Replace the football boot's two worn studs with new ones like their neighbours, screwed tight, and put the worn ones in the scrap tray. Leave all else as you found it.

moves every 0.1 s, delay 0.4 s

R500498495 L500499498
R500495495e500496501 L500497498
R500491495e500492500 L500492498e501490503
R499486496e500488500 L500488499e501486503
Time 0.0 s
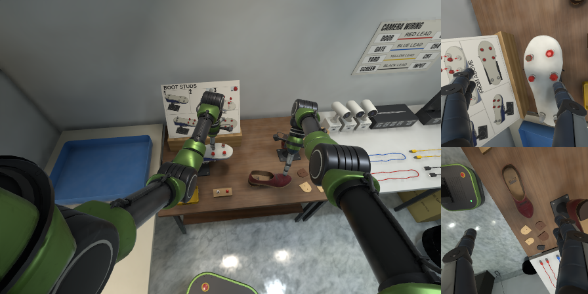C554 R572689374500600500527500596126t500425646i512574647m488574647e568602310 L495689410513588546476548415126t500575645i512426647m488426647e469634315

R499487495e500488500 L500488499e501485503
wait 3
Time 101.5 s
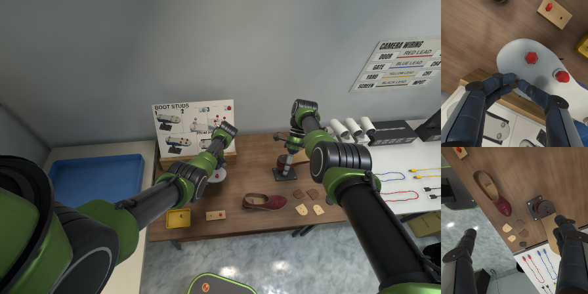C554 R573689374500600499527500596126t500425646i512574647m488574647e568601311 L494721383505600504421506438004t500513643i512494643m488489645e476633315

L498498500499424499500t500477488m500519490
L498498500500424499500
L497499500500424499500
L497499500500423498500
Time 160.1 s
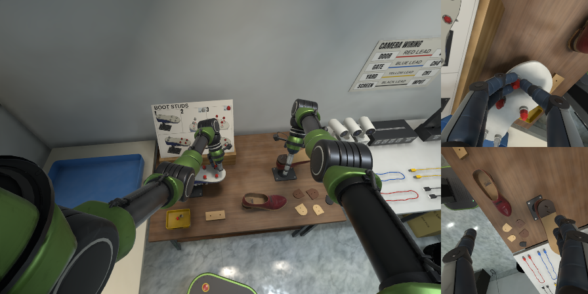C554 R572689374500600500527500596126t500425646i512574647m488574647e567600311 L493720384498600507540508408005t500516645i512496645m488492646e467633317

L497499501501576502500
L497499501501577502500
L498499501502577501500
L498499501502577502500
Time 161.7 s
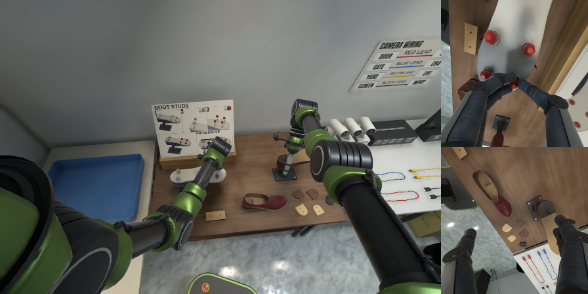C554 R573689374500600499527501596126t500425646i512574647m488574647e568600311 L493720383501600496472504596004t500514644i512494645m488491646e466651288

Lt500499499i500501499m500502499
L500497499500493500500t500501500i500499500m500499500
L500496499499472500500t500502500i500498500m500498500
L500495499499450500500t500503500i500497500m500497500
L501495500498435499500t500505500i500492500m500494500
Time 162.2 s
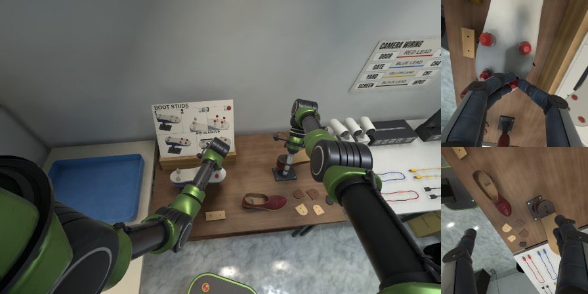C554 R573689374500600499527501596126t500425646i512574647m488574647e568600311 L493720383501600497477503597005t500514645i512494646m488490647e465652287

L501495501499428499500t500508500i500486500m500492499
L501495501499425499500t500505501i500485501m500494500
L500496500499424499500t500501501i500492501m500496500
L499497499499424500500i500498501
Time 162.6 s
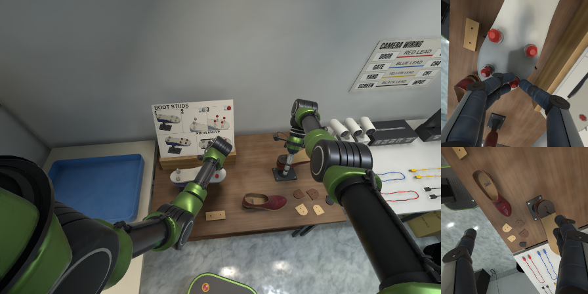C554 R573689374500600499527501596126t500425646i512574647m488574647e568600311 L493719383502600496454504589010t500517645i512492645m488487647e467650290

L498498498499425500500i500501500
L497498498499425501500
L497498498499425501500i500501500
L497498497499425501500
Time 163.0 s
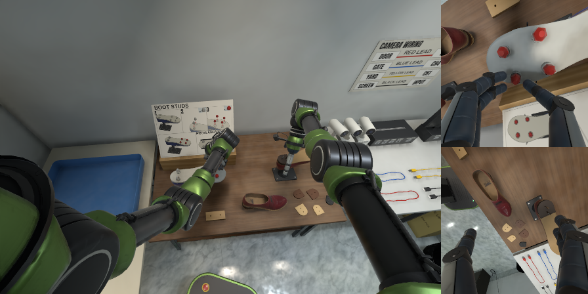C554 R572689374500600499527501596126t500425646i512574647m488574647e568600311 L494719383507600499404507527027t500523645i512478646m488480646e473643301

L497498497499425500500
L498498496499425500500
L498497496499425499500
L499497497499425499500
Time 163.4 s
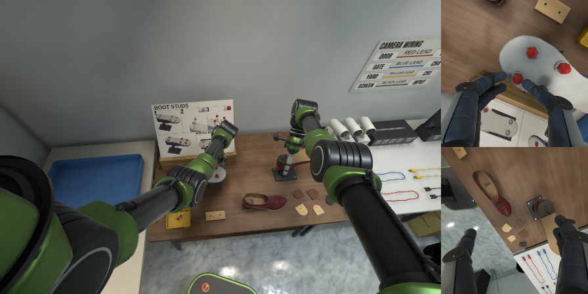C554 R572689374500600499527501596126t500425646i512574647m488574647e568600311 L494719384507600504411508455025t500522646i512479646m488480647e475633314

L498498497499425499500
L498498497499425499500
L498499497500425499500
L499499498500425499500
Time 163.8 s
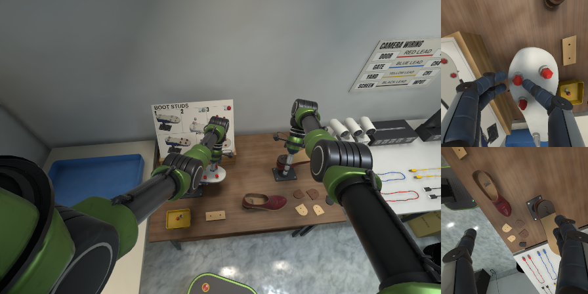C554 R572689374500600499527501596126t500425646i512574647m488574647e568600311 L494719384501600508474508404025t500522646i512479646m488479647e472629319

L500499498499425498500
L500499498499425497500
L500499497500425496500
L500501497501425496500
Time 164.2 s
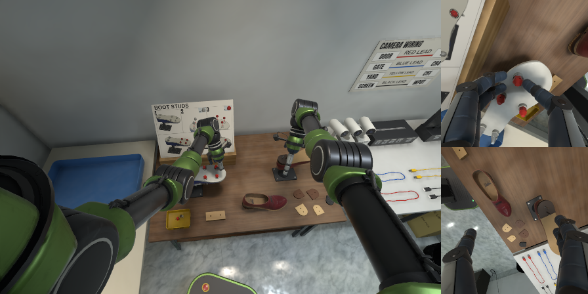C554 R572689374500600499527501596126t500425646i512574647m488574647e568600311 L493718384494600506563508423026t500522646i512479646m488479647e466637312

L500502497502426497500
L500502497502428498500
L501501498503433499500
L502501499503452499500
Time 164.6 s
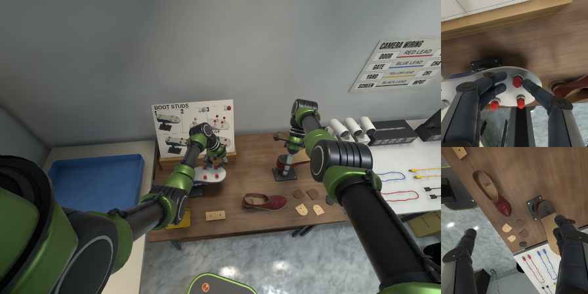C554 R573689374500600499527501596126t500425646i512574647m488574647e568600311 L493718384494600499600506497025t500522646i512479646m488479647e461646300

hold
L501500499
hold
hold
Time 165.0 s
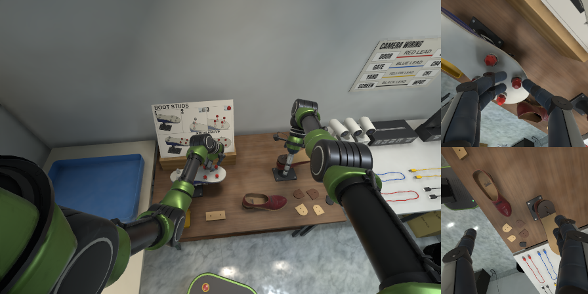C554 R573689374500600499527501596126t500425646i512574647m488574647e568600311 L493719383498600496571504571025t500522646i512479646m488479647e461652289

hold
Lt500494500i500505500m500505500
L500500499500501500500
Lt500494500i500505500m500505500
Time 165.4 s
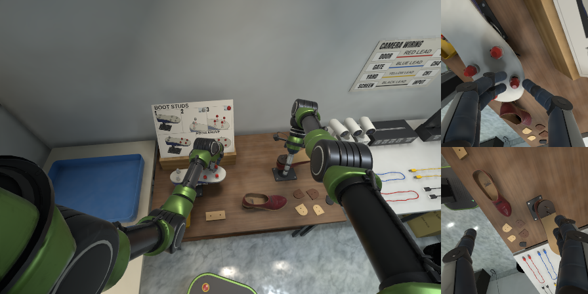C554 R572689374500600499527501596126t500425646i512574647m488574647e568600311 L493720383499600498553502585025t500522646i512479646m488479647e461653286

L500500499500502500500t500499500i500505500m500505500
Li500505500m500505500
Li500505500m500505500
L500500498i500505500m500505500
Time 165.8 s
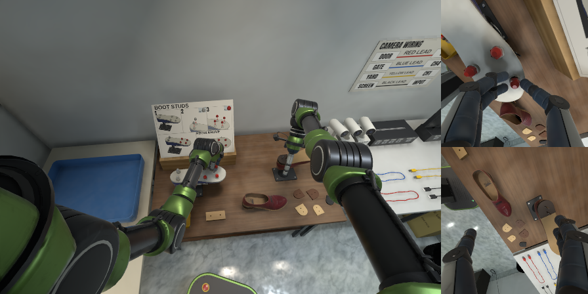C554 R573689374500600499527501596126t500425646i512574647m488574647e568600311 L493720383499600498553502585018t500518646i512482647m488483647e461653286

L501500499500503500500i500505500m500500499
L501500499499521501500i500505500m500499499
L500500499499542501500i500505500
L500499499499559501500t500494498i500502499m500504499
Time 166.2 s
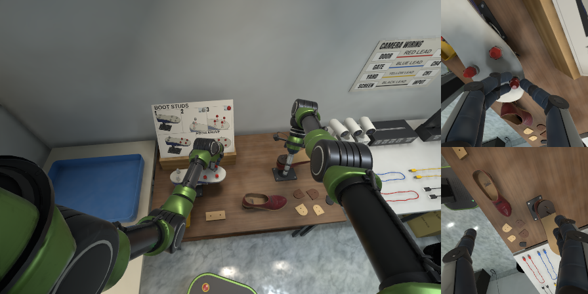C554 R572689374500600499527501596126t500425646i512574647m488574647e568600311 L493720383499600498554502584013t500517646i512488647m488487647e461653286

L500499499499568500500t500491496i500503497m500507498
L501498500499573500500t500487495i500505496m500510497
L500498499500575501500t500486494i500506497
L500498498500575501500m500509497
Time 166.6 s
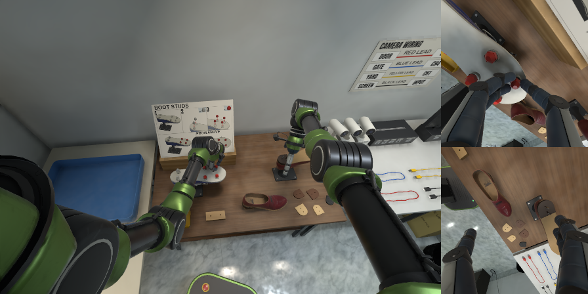C554 R572689374500600499527501596126t500425646i512574647m488574647e568600311 L493720383497600497575504566010t500518646i512494647m488488646e461652288

L499498498500575501500
L499498498499575501500i500504499
L498497499499575501500m500510496
L498497499499575501500
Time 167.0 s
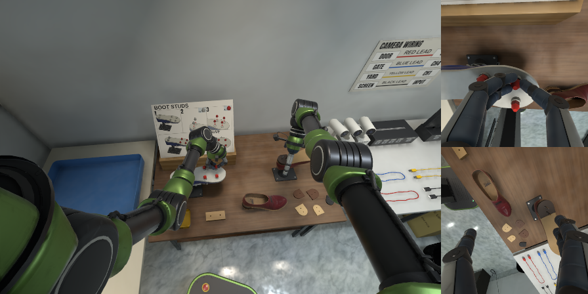C554 R572689374500600499527501596126t500425646i512574647m488574647e568600311 L493720383494600501599506492006t500516645i512496644m488490646e461647299

L497498499499575501500
L497498499499575501500
L497498499499575501500
L497497499499575501500
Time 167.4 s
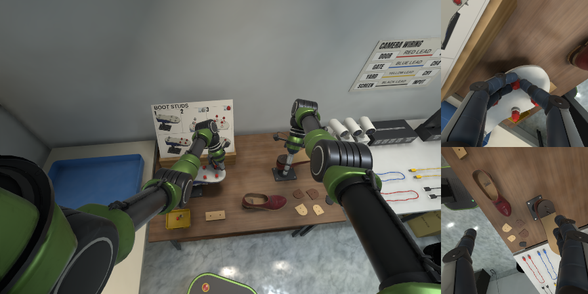C554 R572689374500600499527501596126t500425646i512574647m488574647e567600311 L493720384496600506560508420006t500516645i512497645m488491646e465637312

L497497500500575501500
L497497500501575502500
L497497500501575502500
L497497501501575502500
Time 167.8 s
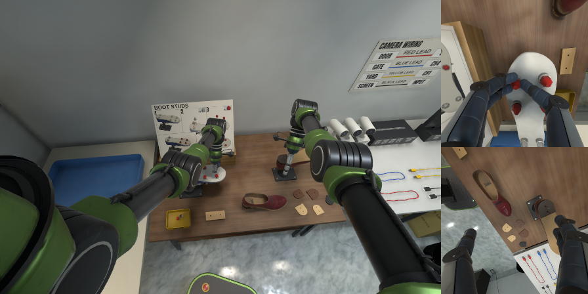C554 R572689374500600499527501596126t500425646i512574647m488574647e567600311 L494721384502600507480507402005t500516645i512497645m488491646e471628321

L497497501501575502500
L497497502502576502500
L498497502503576502500
L499497501503576503500
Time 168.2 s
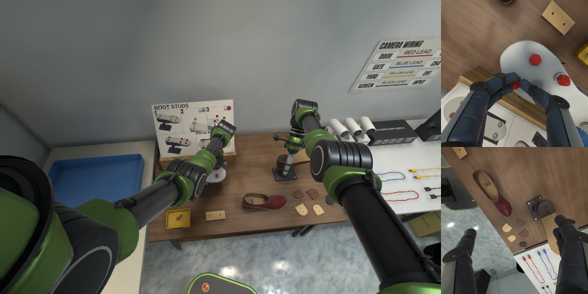C554 R572689374500600499527501596126t500425646i512574647m488574647e568600311 L494720383507600503414508449005t500516645i512496645m488491646e475632316

L499497501504575503500
L500497500504575503500
L500497500504573502500
L499497500504556501500
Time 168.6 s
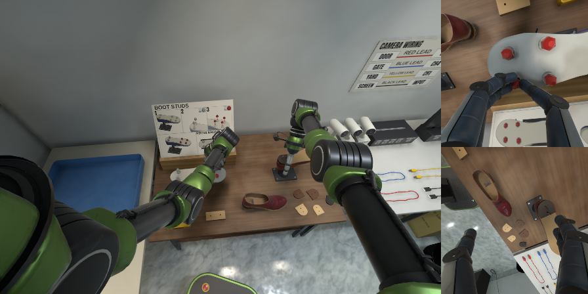C554 R572689374500600499527501596126t500425646i512574647m488574647e568600311 L494720383507600496405508530005t500515645i512496645m488490646e473642303

L499497500503533500500
L500497500t500490497i500504498
Lt500493498i500502499m500509497
L500497500501501500500t500492497i500503498m500509496
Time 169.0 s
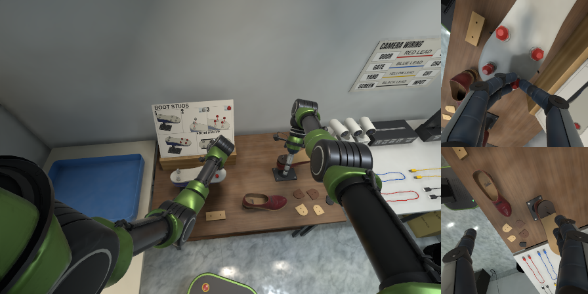C554 R573689374500600499527501596126t500425646i512574647m488574647e568600311 L494720382501600495459505591005t500515645i512496645m488490646e468650291

Lt500491496i500505497m500510495
Lt500495498i500503498m500507497
L500496499t500499500i500501500m500501500
L500495499500491500500t500502500i500499500m500499500
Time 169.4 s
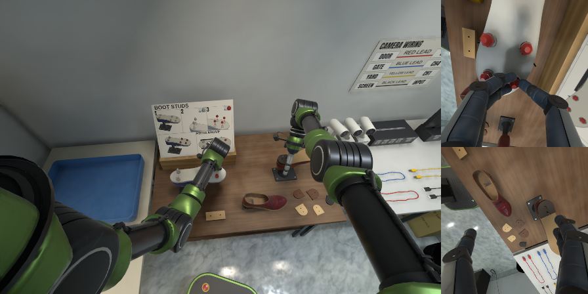C554 R573689374500600499527501596126t500425646i512574647m488574647e568600311 L493720383500600497477503597006t500515645i512495646m488489647e465652287

L501495498499469500500t500503500i500498500m500498500
L501495498499448500500t500504500i500497500m500498500
L501496499498433499500t500506500i500491500m500494499
L500497500499427499500i500485500m500493499
L500497501499425499500t500502500i500489501m500494500
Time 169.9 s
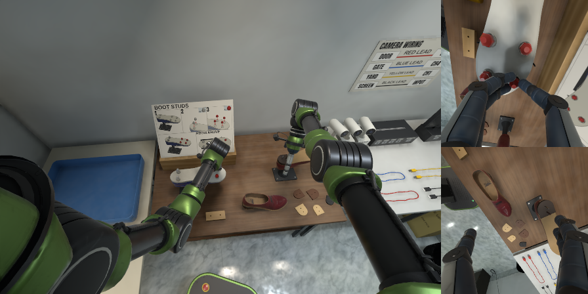C554 R573689374500600499527501596126t500425646i512574647m488574647e568600311 L493720383501600498477503597007t500515645i512494646m488488647e465652287

L499498500499424499500
L498498499499424500500
L498498498499424500500
L498498498499425501500
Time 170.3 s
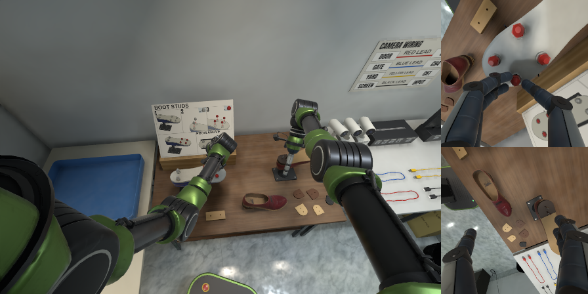C554 R572689374500600499527501596126t500425646i512574647m488574647e568600311 L494719383505600497423506563020t500521645i512485646m488482646e470647295

L497498498499425501500
L497497498498425501500
L497497498498425500500
L498497497499425500500
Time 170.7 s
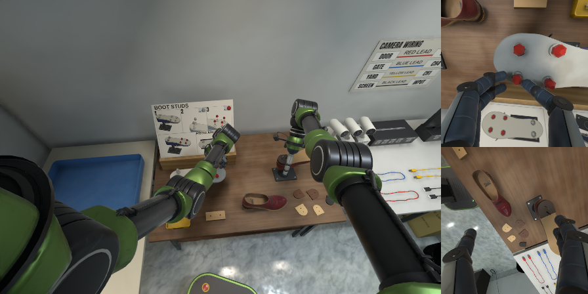C554 R572689374500600499527501596126t500425646i512574647m488574647e568600311 L494719383508600502402508483025t500521645i512479647m488479647e475638308

L498497496499425500500
L498498496499425500500
L498499497500425499500
L499499497500425499500
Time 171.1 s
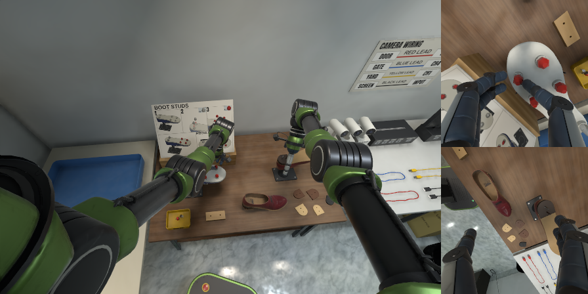C554 R572689374500600499527501596126t500425646i512574647m488574647e568600311 L494719384504600507439508421025t500522645i512479647m488479647e474629319

L499499497500425499500
L499498497499425498500
L499498497499425497500
L500499497500425497500
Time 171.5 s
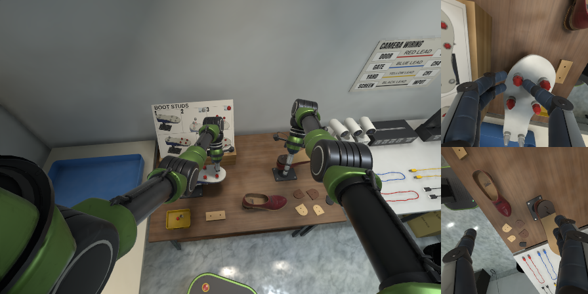C554 R572689374500600499527501596126t500425646i512574647m488574647e568600311 L494719384497600507528508404025t500522645i512479647m488479647e469632317

L500500497500425496500
L500501497501425496500
L500502497502426497500
L501502497502428498500
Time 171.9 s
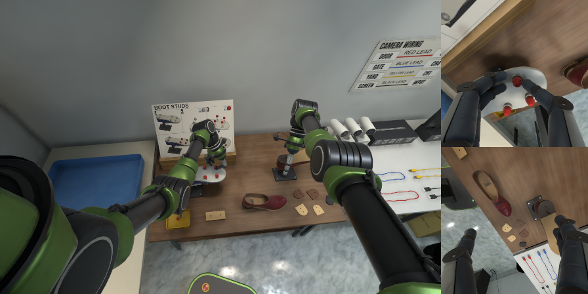C554 R572689374500600499527501596126t500425646i512574647m488574647e568600311 L493719384493600503585508449025t500522645i512479647m488479647e463642306

L501502498503435499500
L502501499503455499500
L501500500502476500500
L501499500
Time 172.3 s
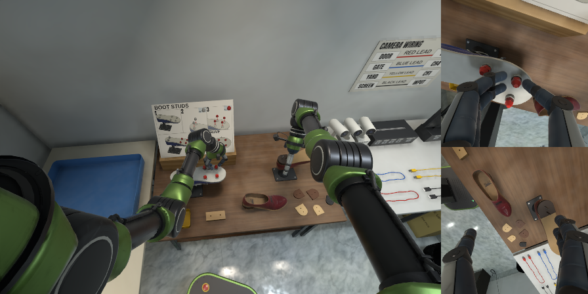C554 R573689374500600499527501596126t500425646i512574647m488574647e568600311 L493719383496600497592505540025t500522645i512479647m488479647e461650293

hold
hold
hold
hold
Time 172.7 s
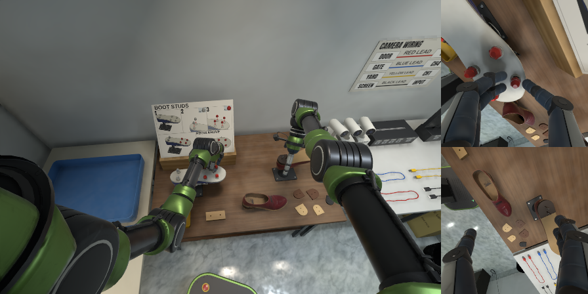C554 R572689374500600499527501596126t500425646i512574647m488574647e568600311 L493720383499600497555503584025t500522645i512479647m488479647e461652287

hold
hold
L499499498
hold
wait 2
